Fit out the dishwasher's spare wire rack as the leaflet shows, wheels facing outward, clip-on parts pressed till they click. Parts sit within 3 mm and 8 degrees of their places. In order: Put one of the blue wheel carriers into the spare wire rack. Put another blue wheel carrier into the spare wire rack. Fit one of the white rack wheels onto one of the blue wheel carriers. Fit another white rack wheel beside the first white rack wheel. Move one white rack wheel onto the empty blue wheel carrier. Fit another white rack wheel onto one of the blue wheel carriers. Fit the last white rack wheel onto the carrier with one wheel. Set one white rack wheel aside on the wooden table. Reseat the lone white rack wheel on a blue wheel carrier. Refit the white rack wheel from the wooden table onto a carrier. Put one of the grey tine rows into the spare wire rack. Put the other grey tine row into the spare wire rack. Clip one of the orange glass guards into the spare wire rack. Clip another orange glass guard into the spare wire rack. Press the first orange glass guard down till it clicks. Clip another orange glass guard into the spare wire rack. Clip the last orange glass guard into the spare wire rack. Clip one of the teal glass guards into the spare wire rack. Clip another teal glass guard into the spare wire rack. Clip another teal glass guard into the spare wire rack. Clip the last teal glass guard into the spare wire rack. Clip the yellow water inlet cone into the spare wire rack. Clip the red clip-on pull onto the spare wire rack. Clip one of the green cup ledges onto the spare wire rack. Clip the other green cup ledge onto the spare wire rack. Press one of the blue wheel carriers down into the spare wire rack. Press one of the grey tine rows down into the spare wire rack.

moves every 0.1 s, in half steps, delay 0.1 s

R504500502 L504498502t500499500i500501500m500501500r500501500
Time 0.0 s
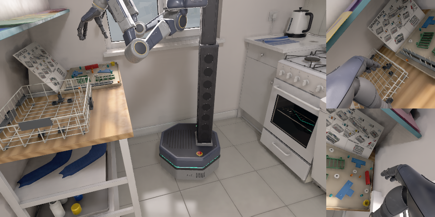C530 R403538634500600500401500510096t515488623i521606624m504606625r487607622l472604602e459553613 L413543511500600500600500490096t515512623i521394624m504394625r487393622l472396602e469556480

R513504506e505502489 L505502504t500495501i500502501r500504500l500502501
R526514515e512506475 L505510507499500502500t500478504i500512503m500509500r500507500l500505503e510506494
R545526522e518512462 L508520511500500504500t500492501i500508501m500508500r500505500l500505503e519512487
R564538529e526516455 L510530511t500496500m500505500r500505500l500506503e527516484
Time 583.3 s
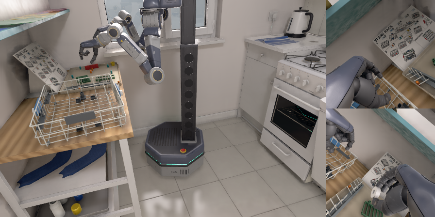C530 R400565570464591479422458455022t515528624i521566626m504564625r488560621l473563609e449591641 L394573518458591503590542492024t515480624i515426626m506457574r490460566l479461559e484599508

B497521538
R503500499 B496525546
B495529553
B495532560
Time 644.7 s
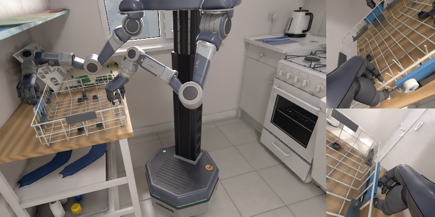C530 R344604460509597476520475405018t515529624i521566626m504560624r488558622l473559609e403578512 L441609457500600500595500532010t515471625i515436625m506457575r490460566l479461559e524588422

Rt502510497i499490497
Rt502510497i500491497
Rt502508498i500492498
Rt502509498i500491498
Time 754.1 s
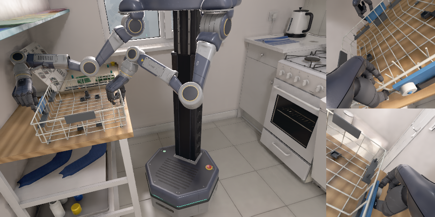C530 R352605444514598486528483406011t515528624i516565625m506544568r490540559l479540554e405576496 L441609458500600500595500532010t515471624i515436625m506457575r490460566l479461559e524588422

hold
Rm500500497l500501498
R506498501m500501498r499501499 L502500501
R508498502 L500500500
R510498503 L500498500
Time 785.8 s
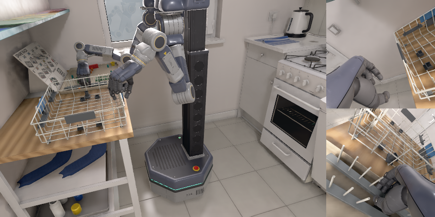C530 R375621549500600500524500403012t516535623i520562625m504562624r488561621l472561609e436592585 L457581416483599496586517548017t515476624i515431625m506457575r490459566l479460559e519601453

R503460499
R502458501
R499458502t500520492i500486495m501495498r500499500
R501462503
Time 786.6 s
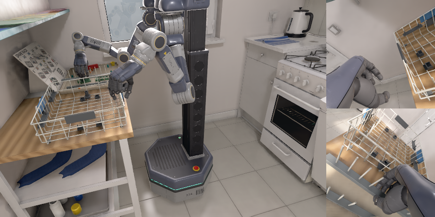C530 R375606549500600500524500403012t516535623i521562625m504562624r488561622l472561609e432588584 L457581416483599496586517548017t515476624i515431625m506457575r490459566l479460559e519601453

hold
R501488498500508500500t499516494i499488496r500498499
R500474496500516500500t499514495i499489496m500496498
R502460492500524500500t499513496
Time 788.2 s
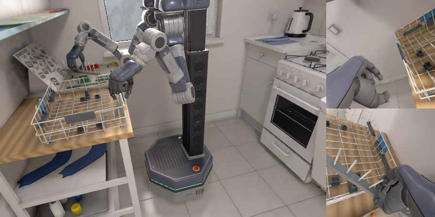C530 R378589524500600500451500413013t515533624i521562625m504562624r487562622l472561609e437591572 L457581415483599496586517548017t515476624i515431625m506457575r490459566l479460559e519601453

hold
hold
hold
R506498487500506500500
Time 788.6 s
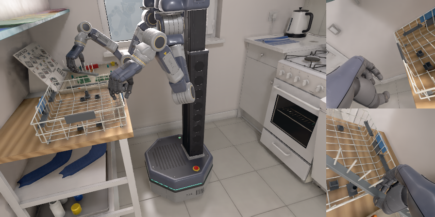C530 R378589522500600500448500414013t515533624i521562625m504562624r487562622l472561609e437591571 L457581416483599496586517548017t515476624i515431625m506457575r490459566l479460559e519601453

R511498468499514502500
R514498447499522502500
R517498433501528503500
R518500426501532503500
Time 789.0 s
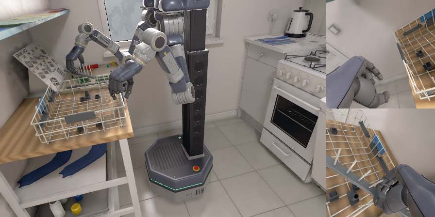C530 R380589514500600500438500422013t515533624i521562625m504562624r487562622l472561609e438591568 L457581416483599496586517548017t515476624i515431625m506457575r490459566l479460559e519601453

R519502427499532502500
R519502427499532502500
R519500427499530502500
R521500424499530502500
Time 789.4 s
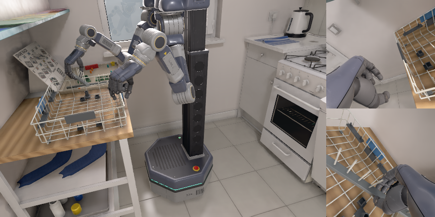C530 R384590497499600501421499439013t515533624i521562625m504562624r487562622l472561609e440590560 L457581415483599496586517548017t515476624i515431625m506457575r490459566l479460559e519601453

R520502421501530503500
R519500418501530503500
R518502420499530502500
R518512426499524502500t501511497r500499500
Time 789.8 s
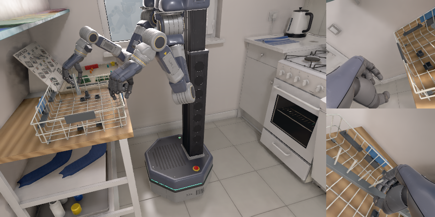C530 R387590479498600502409499458013t515533624i521562625m504562624r487562622l472561609e441584549 L457581415483599496586517548017t515476624i515431625m506457575r490459566l479460559e519601453

R517524437499518502500
R514546453499510502500
R510566469
R506578487
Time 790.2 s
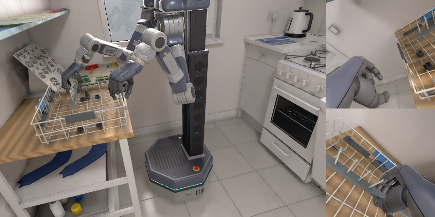C530 R390598466497600502405498469013t515533624i521562625m504562624r487562622l472561609e444580540 L457581415483599496586517548017t515476624i515431625m506457575r490459566l479460559e519601453

R503578499
R504566502
R504544502
R503520504
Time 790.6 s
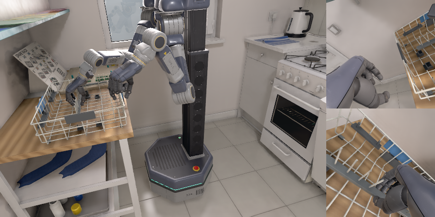C530 R391614465497600502405498469013t515533624i521562625m504562624r487562622l472561609e447584543 L457581416483599496586517548017t515476624i515431625m506457575r490459566l479460559e519601453

R501506503
hold
hold
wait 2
R501496503
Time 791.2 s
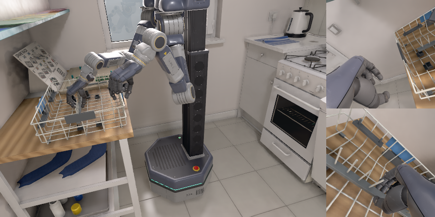C530 R391616465497600502405498469013t515533624i521562625m504562624r487562622l472561609e447585543 L457581415483599496586517548017t515476624i515431625m506457575r490459566l479460559e519601453

hold
R501496503
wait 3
R505502503500502500500
R507504503
R505506503502502501500
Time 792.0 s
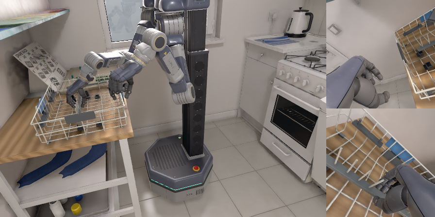C530 R391616465497600502405498469013t515533624i521562625m504562624r487562622l472561609e448585543 L457581415483599496586517548017t515476624i515431625m506457575r490459566l479460559e519601453

R503506504t502511496m500497498
R501504503500500500500
hold
hold
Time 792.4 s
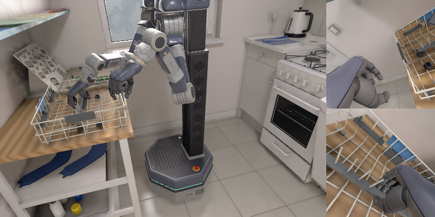C530 R391617465497600503405498470013t516533624i521562625m504562624r487562622l472561609e448585543 L457581415483599496586517548017t515476624i515431625m506457575r490459566l479460559e519601453

hold
R504498502500498500500
R503500504500496500500
R503500504499496502500
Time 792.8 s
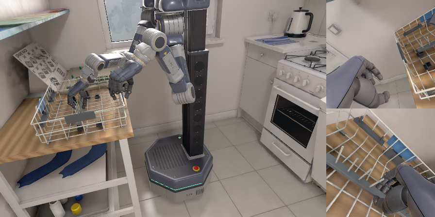C530 R392617465497600503405498469013t516533623i521562625m504562624r487561622l472561609e448585543 L457581415483599496586517548017t515476624i515431625m506457575r490459566l479460559e519601453

R503500504499496502500
hold
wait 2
R499498502
R499500502
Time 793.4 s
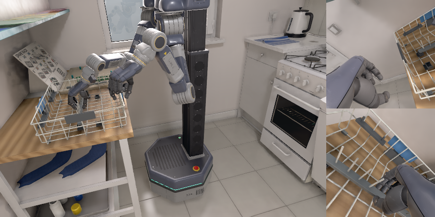C530 R392618465496600502406497467013t516533623i521562625m504562624r487561622l472561609e448586544 L457581415483599496586517548017t515476624i515431625m506457575r490459566l479460559e519601453

R499504502
R501506503
R501508503
R500512504
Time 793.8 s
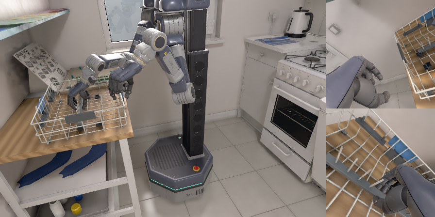C530 R391618465496600502406497467013t516533624i521562625m504562624r487561622l472561609e448586544 L457581415483599496586517548017t515476624i515431625m506457575r490459566l479460559e519601453

R500512504
R500512504t500512497m500499500r500497499
hold
R500510504
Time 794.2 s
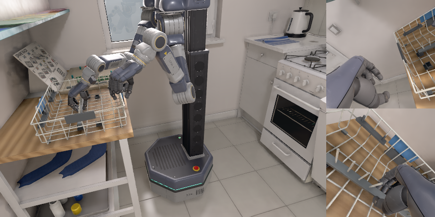C530 R391619465496600502406496467014t516532624i521561625m504561623r487561622l472561609e448586544 L457581416483598496586517548017t515476624i515431625m506457575r490459566l479460559e519601453

hold
hold
R500504504
R500500504
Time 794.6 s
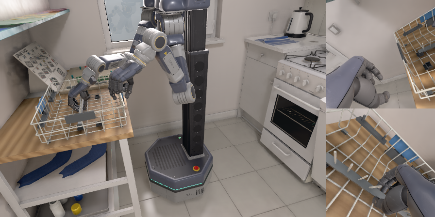C530 R391619465496600502406496467014t516531624i521561624m504561623r487559621l472561609e448586544 L457581416483598496586517548017t515476624i515431625m506457575r490459566l479460559e519601453

R500498504
R503498504
R505502504
R505506504
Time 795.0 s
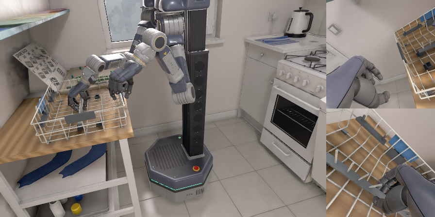C530 R391619465496600502406497467014t516532624i521561625m504561624r487560621l472561609e448586544 L457581415483599496586517548017t515476624i515431625m506457575r490459566l479460559e519601453

R503510504
R501512503
R501514503
R501516503
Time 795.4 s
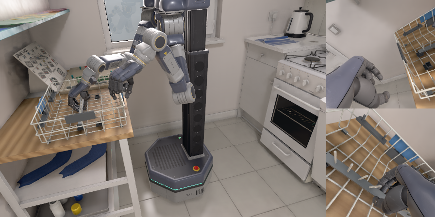C530 R392619465495600502406496467014t516532624i521561625m504561623r487560621l472561609e448586545 L457581416483598496586517548017t515476624i515431625m506457575r490459566l479460559e519601453

hold
hold
hold
R500506504m500500501r501500500
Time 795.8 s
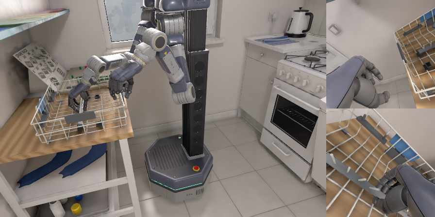C530 R391620465495600502406496467015t515531624i521561624m504561623r487559621l472561609e449586545 L457581416483598496586517548017t515476624i515431625m506457575r490459566l479460559e519601453

R502500505
R502496505t500514495i499494498
R501492503
R501490503
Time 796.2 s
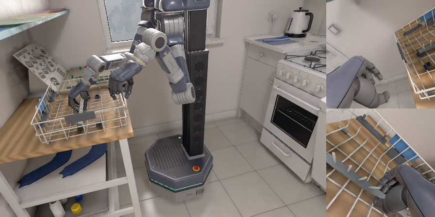C530 R392619465496600502406497467014t516532624i521562625m504562624r488560621l472561609e448587545 L457582415483599496586517548017t515476624i515431625m506457575r490459566l479460559e519601453

R502488505
R502490505t500511497i500492498m500497499
R501494503
hold
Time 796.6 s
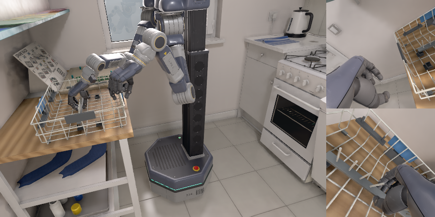C530 R392618465496600502406497467014t515534623i520563625m504563625r488561622l472561609e448586544 L457581415483599496586517548017t515476624i515431625m506457575r490459566l479460559e519601453

R501496503
hold
hold
R503500504
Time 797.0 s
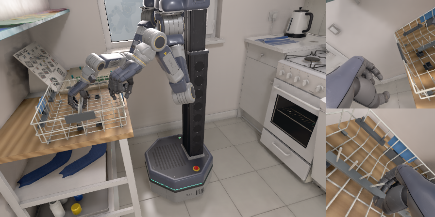C530 R392617465496600502406497467014t515533624i521563625m504563625r488561622l472561609e448586544 L457581415483599496586517548017t515476624i515431625m506457575r490459566l479460559e519601453

R504502502502500501500
R504504502504498502500
R504506502504498502500
R504506502502500501500
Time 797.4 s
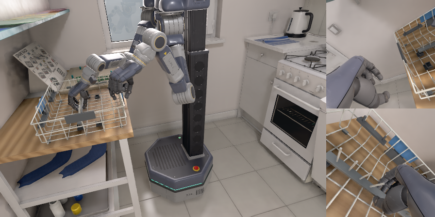C530 R392618465495600504406497466014t515533624i521563625m504563625r488561622l472561609e448586544 L457581415483599496586517548017t515476624i515431625m506457575r490459566l479460559e519601453

R504506502
hold
hold
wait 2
R503500504501500498500
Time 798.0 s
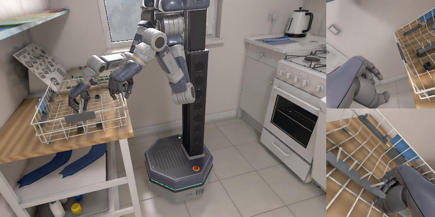C530 R392619465495600505406497466014t515534624i521563625m504563625r488561622l472561609e448586544 L457581415483599496586517548017t515476624i515431625m506457575r490459566l479460559e519601453

R503500504501500494500
R503502504503500490500
R503504504503500490500t500510497i500491497m501496498r499498499
R503504504503500490500
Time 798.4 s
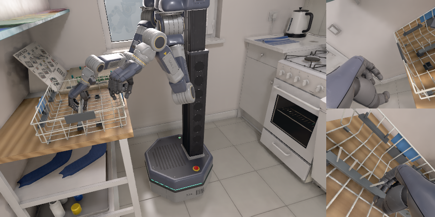C530 R392620465499600506406501466014t515534624i521563625m504563625r488562622l472561609e448585543 L457581415483599496586517548017t515476624i515431625m506457575r490459566l479460559e519601453

R503504504503500490500
R503504504
hold
hold
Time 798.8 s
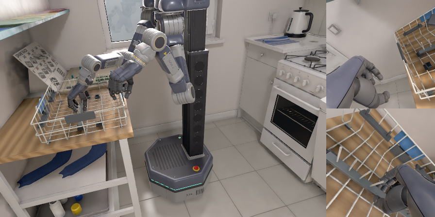C530 R392621465505600507406507466013t515534623i521563625m505563625r487562622l472561609e447583541 L457581415483599496586517548017t515476624i515431625m506457575r490459566l479460559e519601453

hold
R503502504
R501506503
R501508503
R503508504
R503512504
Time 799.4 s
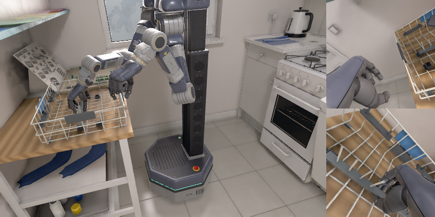C530 R392621465505600507406507466013t515534624i521563625m505563624r487561621l472561609e447583541 L457581415483598496586517548017t515476624i515431625m506457575r490459566l479460559e519601453

R503514504
R502514505
Rr501499500
hold
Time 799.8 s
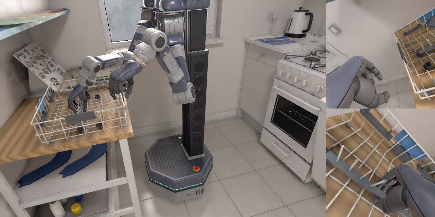C530 R392622465504600507406506466013t515533624i521562625m505562624r487561621l472561609e447583542 L457581416483598496586517548017t515476624i515431625m506457575r490459566l479460559e519601453

hold
R503514504t502518493i499488496m500496498r500498500
R503518504t503526489i499484494m500494497r500497499
R503520504t503527489
R502520505m500494498r500497499l500499500
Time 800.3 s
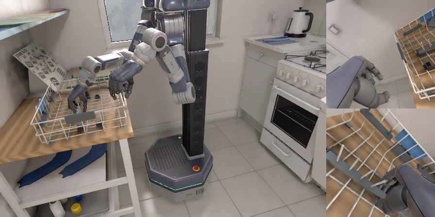C530 R392622465504600507406506466012t515534623i520561624m505561623r488560621l472561609e447583541 L457581416483598496586517548017t515476624i515431625m506457575r490459566l479460559e519601453

R502522505
hold
Rt504528488i500486495m500496499
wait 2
R502516505
R502510505
R502506505
R502500505
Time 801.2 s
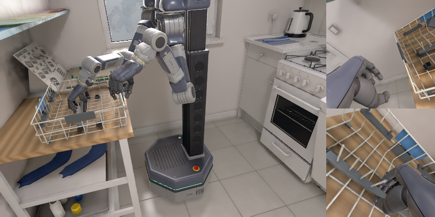C530 R392622465504600507406506466012t515534623i520561624m504561623r487560621l472560609e447583541 L457581415483598496586517548017t515476624i515431625m506457575r490459566l479460559e519601453

R502498505
R502496505
R502494505t503527489m500494498r501496499
R500492504
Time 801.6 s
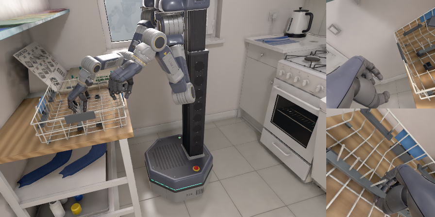C530 R392622465505600507406507466012t515534623i520562625m504562624r487561622l472560609e447583541 L457581415483599496586517548017t515476624i515431625m506457575r490459566l479460559e519601453

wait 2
Rt503526489r500494498
hold
R501498503t503530486i500481493m500492497
R501500503t504535482i499479492m500490496r501493497
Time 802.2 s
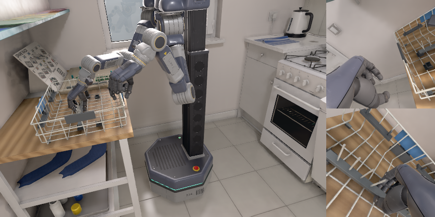C530 R392621465505600507406507466012t515534623i521562625m504562624r487561622l472560609e447583541 L457581415483599496586517548017t515476624i515431625m506457575r490459566l479460559e519601453

R503504504t504536481i499478491
R503508504t505537480i499477490m501488495l500499500
R502512505i500476490
R503518504
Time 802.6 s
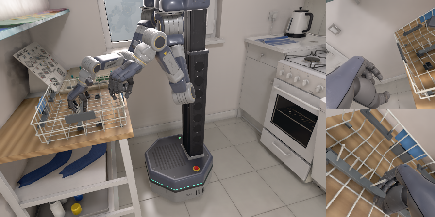C530 R392622465505600507406507466011t516534624i522561625m504561624r488560622l472559609e447583542 L457581416483598496586517548017t515476624i515431625m506457575r490459566l479460559e519601453

R503526504t504537481i498478491m500490496r500495498
R502530505t504536482i500479492
R504536506504502497500i499480492m500492497r500496499
R505542504t504535483i497481493
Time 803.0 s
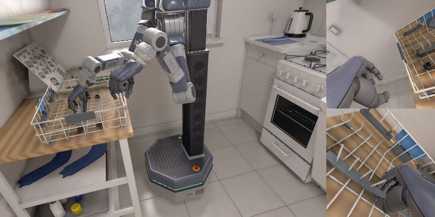C530 R391622465504600506406505466011t515533624i523560625m504560623r487559621l472559609e447583542 L457581416483598496586517548017t515476624i515431625m506457575r490459566l479460559e519601453

R505544504t504534484i498482493m501493498
Rt505532485i500483493m501494498
R503546508t505533485
hold
Rt505536482i499482493m500493498r501496499
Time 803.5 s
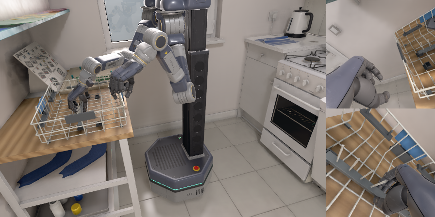C530 R391622465503600506406505466011t514533624i521559624m504559623r487559621l472559609e447582541 L457581416483598496586517548017t515476624i515431625m506457575r490459566l479460559e519601453

R505544507t505535483
R505536507t505531487i499485495m500495499r501497499
R505526507t504528489i500486495
R505516507t504526491i500488496m501496500
R505508507t503524491r500498499
